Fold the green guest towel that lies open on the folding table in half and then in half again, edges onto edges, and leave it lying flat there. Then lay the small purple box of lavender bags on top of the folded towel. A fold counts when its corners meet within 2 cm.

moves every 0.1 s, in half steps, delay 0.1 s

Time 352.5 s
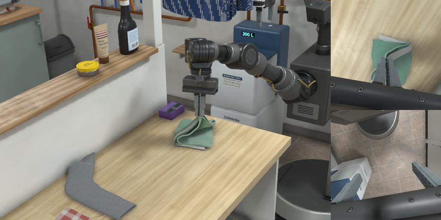C526 R604667812500600500444500417110e657631849 L519690630495599485405500532005e561660692

L519520485503500497500
L519524485506500498500
L516526483506500498500
L514526484504500499500
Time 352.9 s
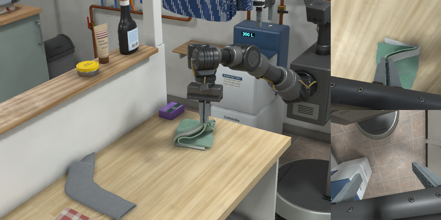C526 R604667812500600500444500417110e657631849 L523696627497599489405500532005e563661688

L511528487504500499500
L510528491506500498500
L508528492
L506526492504500499500e496516486
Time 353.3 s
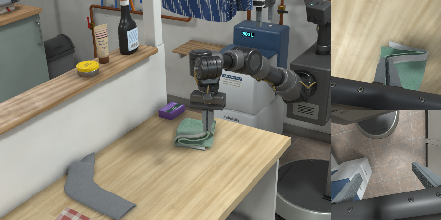C526 R604667812500600500444500417110e657631849 L525701624498600492405500532005e563662686

L503518497e495514491
Le497506497
hold
hold
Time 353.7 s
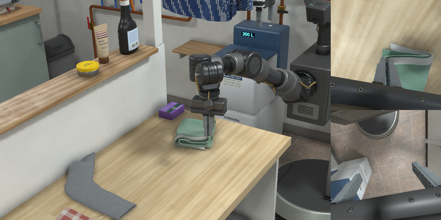C526 R603667811500600500444500417110e657631849 L525705624498600493405500532005e563665684

hold
hold
L499508498
L499516498
L500520500
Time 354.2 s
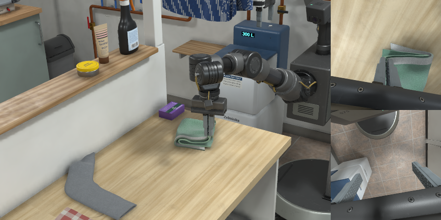C526 R604667812500600500444500417110e657631849 L525705624498600493405500532005e563665684

L502518499
L502514499
L500510500502500499510
L502506499499500496508
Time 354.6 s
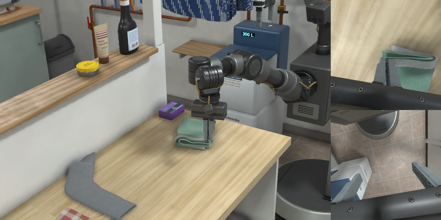C526 R604667812500600500444500417110e657631849 L525709623498600493405500532005e563665683

L506502498497500490515
L508500500496500486500
L510500497494500487516
L510502497495500489500
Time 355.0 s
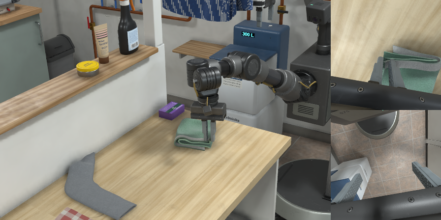C526 R604667812500600500444500417110e657631849 L527710623505600492406507532026e560667685

L512502497498500492509
L512502497498500494500
L509500495499500496504
L508500498
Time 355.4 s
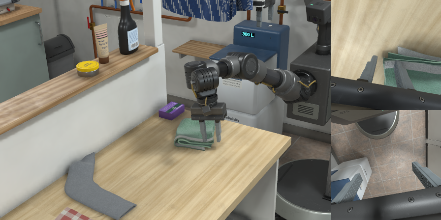C526 R604667812500600500444500417110e657631849 L529710622510599490406513532042e560667685

L506498498
L504490499501500504500
L499482498503500510500
L482474496504504514500
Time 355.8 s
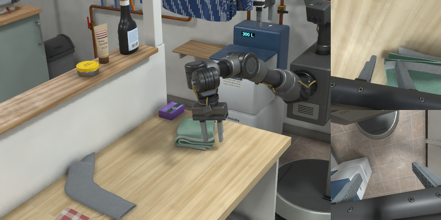C526 R603667812500600500444500417110e657631849 L530709622510599490406513532042e560666685

L463472493504508514503
L445478490506510513500
L439488488505512511500
L445500488505512509500e495548466
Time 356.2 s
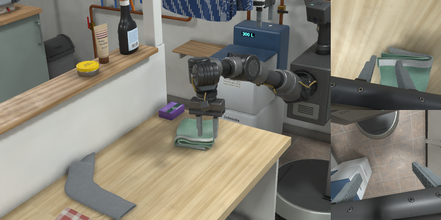C526 R604667812500600500444500417110e658631849 L521704620499600493407502537045e560672680

L454504490505512509500e503534472
L474502495502510508500
L489500497
hold
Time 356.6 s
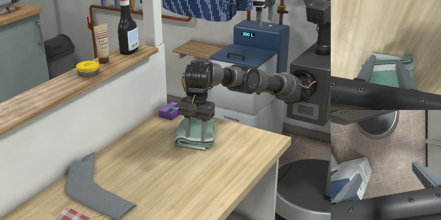C526 R604666811500600500444500417110e657631849 L514704619495600495410497544045e560677676

hold
hold
hold
L497512503504500514503
L495528504506500523500
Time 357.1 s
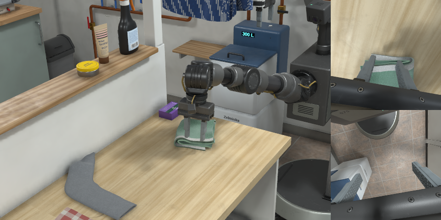C526 R604667812500600500444500417110e657631849 L513705619493600496410496544045e561676677

L499530502507502517500
L501526502
L501520502500502500500
L501516502
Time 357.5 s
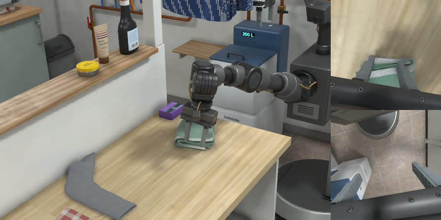C526 R604667812500600500444500417110e657631849 L513710619483598499412485545048e562674676

L501510502500502500500
L501508502
L500506500
L500506500500500500497
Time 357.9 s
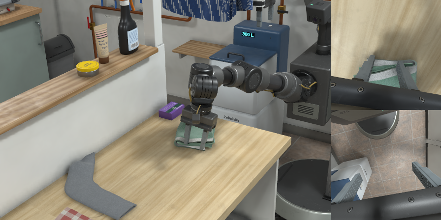C526 R604667812500600500444500417110e657631849 L513713619483598499412485546048e562674676

L502504499500500500509
hold
hold
hold
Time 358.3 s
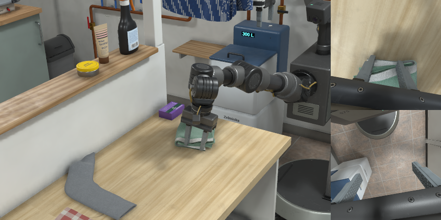C526 R604667812500600500444500417110e657631849 L513713619482598500412484546047e562674676

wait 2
L498494499
L498488499500498500500
L499488496500494500500
L499490496500492500500
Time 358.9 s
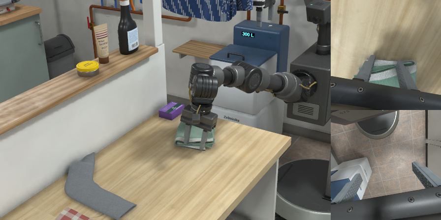C526 R604667812500600500444500417110e657631849 L513712619482598500412484545047e562674676

L499500498498494499500
L500510500497496497500
L501514502496500495500
L500512500
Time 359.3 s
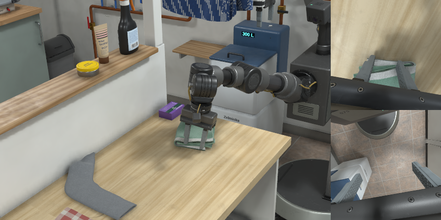C526 R604667812500600500444500417110e657631849 L512712619483599498410486542047e561675677

L500508500499502498500
L502506499
hold
L500504500
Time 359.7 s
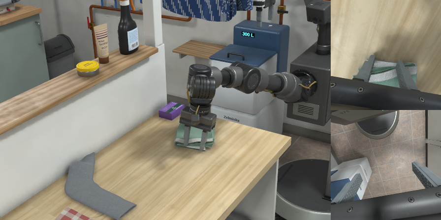C526 R604667812500600500444500417110e657631849 L512713619485599497410488543047e561675677

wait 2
L500506500502500499500
L500506500502500501500
hold
L500506500502500501504
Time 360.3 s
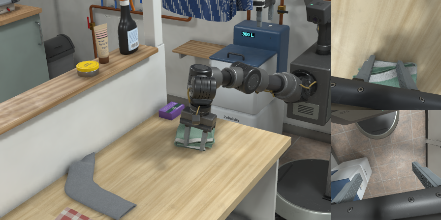C526 R604667812500600500444500417110e657631849 L512713619484599498410486542047e561675677

L498506501500498500500
L498506499499496498508
L496506499499494496500
L494508500499494498505
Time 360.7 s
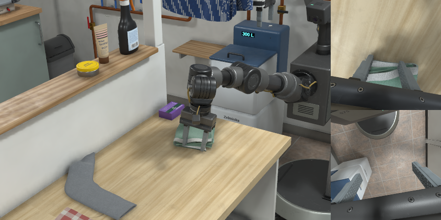C526 R604667812500600500444500417110e657631849 L512713619485599497409487540055e560676677

L494506500499494498500
L494506500499494498505
L494506500
L494506500499496498504
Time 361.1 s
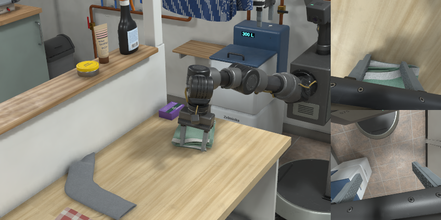C526 R604667812500600500444500417110e657631849 L511713619486599496408488537064e560677677

L494506500499496498500
L494506500499496498505
L492506500499496498500
hold
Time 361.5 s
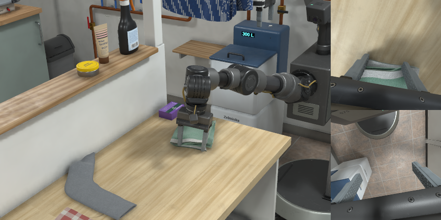C526 R604667812500600500444500417110e657631849 L510713619488599495407490535072e559678678

L496506499500498500500
hold
hold
L498502499505498509500
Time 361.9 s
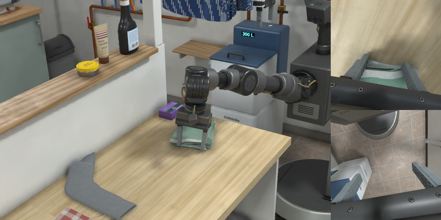C526 R604666812500600500444500417110e657631849 L510713619488599495406491534073e558678678

L498498499506498515500
L497492497505500511500
L497486497
L498476494499502496500
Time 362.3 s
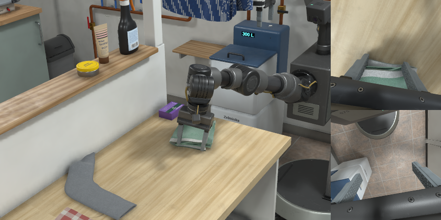C526 R604667812500600500444500417110e657631849 L509712619482598498407484533073e560677676

L503466495496502493503
L520462497494502487500
L535464501493504483508e512466513
L545474504494504485500e515450523
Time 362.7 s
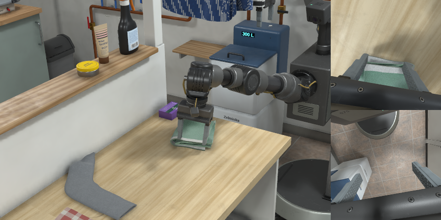C526 R604667812500600500444500417110e657631849 L512706618489599495407492535081e560677676

L545484506495502489500e513450525
L530492504496500493500
L513498503
hold
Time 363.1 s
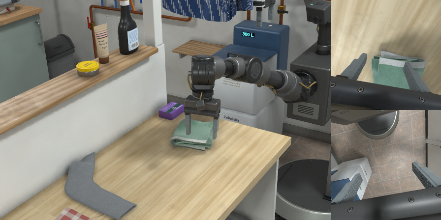C526 R604667812500600500444500417110e657631849 L519703619496600492407499536081e563668681

hold
hold
L492502500502508501493
L484504500505518503487
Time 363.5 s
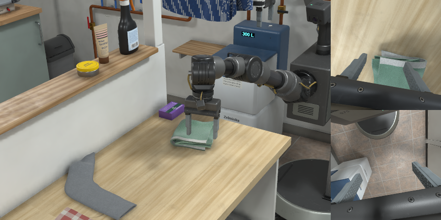C526 R604667812500600500444500417110e657631849 L519703619496600492407499537081e563668681

L479504499505522505500
L480504501505522505484
L482506503506520509500
L482510503509518510493
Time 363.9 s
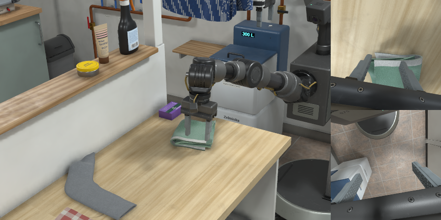C526 R604667812500600500444500417110e657631849 L515704619493600497414495550061e563671678

L484512502509516512500
L486516502509516510500
L492520502504510507500
L499526502
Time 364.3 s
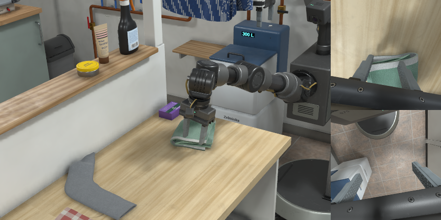C526 R604667811500600500444500417110e657631849 L512707619485599504421486559054e564673675

L501524504501498502500
L501520504502494501500e498502501
L502516501e494510500
L502514499500496500500e492510500
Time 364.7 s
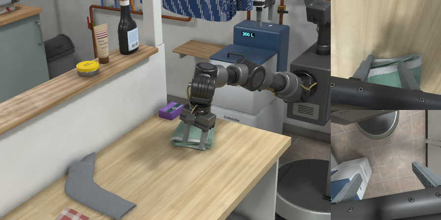C526 R604667812500600500444500417110e657631849 L512712620484599505420484558054e565672675

L501510502e492508502
L501508502500498500497e492510500
L500506500500500500496
L499506498500500500509
